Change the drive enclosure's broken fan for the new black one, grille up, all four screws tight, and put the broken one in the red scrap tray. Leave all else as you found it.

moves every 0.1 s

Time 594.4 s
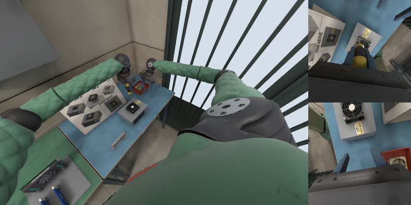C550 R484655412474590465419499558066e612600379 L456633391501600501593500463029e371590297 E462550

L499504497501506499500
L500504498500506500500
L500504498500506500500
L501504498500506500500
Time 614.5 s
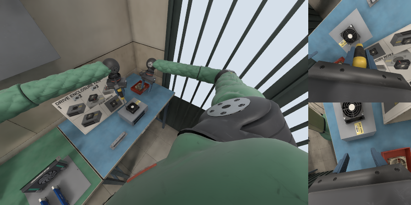C551 R484655412474590465419499558066e612600378 L444633375501600498400501491029e354572286 E462550

hold
hold
hold
L500497499
L500495498
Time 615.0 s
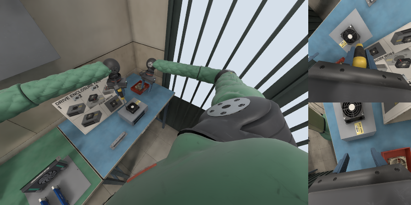C551 R484655412474590465419499558066e612600378 L444633375500600498400500493029e354572286 E462550

L500494498
L500494499500498500500
L500495498500489500500
L500497498500477500500
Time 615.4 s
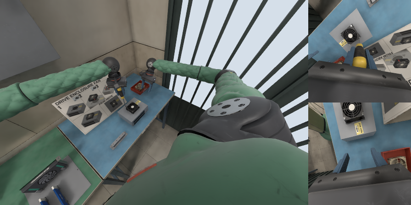C551 R484655412474590465419499558066e613599378 L445631375501600498401500486029e354571286 E462550

L500498498500464500500
L500499497500453500500
L500499497500448500500e505510503
L500498499499447500500
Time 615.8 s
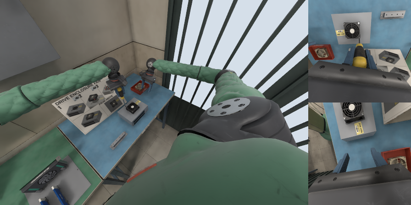C551 R484655412474590465419499558066e613599378 L445631374502600499429500430029e354575285 E462550

L501498499499447500500
L501499497500448500500
L500499498500447500500e506511502
L499498499499448500500
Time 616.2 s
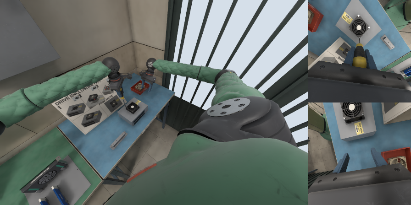C551 R484655412474590465419499558066e613599378 L445631374503600500500500400029e355579285 E462550

L500498499499448500500
L501499498500446500500
L502498499500448501500e507513504
L500499499499447500500
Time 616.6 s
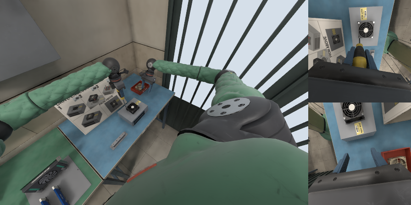C551 R484655412474590465419499558066e613600378 L446631375502600501570499429029e357585285 E462550

L499498500499448500500
L499498498500447500500e507513502
L500499498500447500500
L500499498500448500500
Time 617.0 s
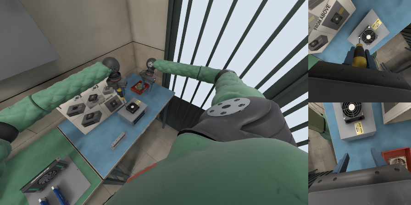C551 R484655412474590465419499558066e613599378 L445631375502600501600499499029e358590284 E462550

L499498500499447500500
L500498500499447500500e510516502
L499498498500448500500
L501499498500449501500
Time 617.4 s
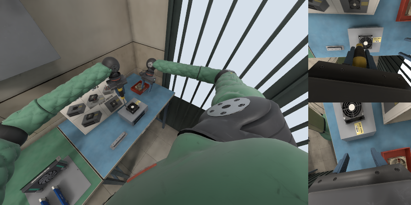C551 R484655412474590465419499558066e613600378 L445631376501600501571499570029e360598283 E462550

L501499498500447501500e511518502
L500499498500448500500e509515502
L499498498500457500500e501499503
L499498498500471500500e495482505
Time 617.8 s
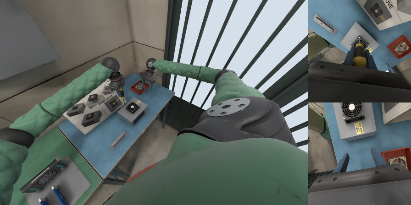C551 R484654412474590465419499558066e613599378 L444631376500600500507500600029e362602283 E462550

L499497499500484500500
Le501494503
L501499498500499500500
hold
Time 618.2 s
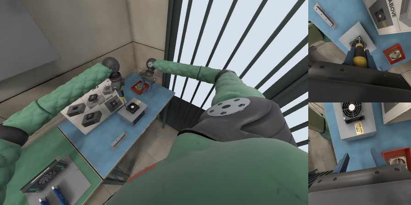C551 R484655412474590465419499558066e613599378 L444631376499600500493500600029e360598283 E462550

hold
hold
L500500498
L500501498
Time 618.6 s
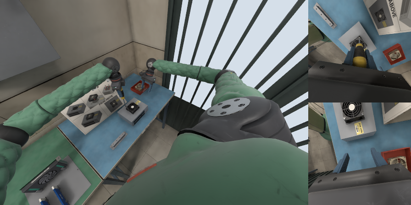C551 R484655412474590465419499558066e613600378 L444632376499600500493500600029e361598283 E462550

L500503498
L500504498
L500504498
L500503499
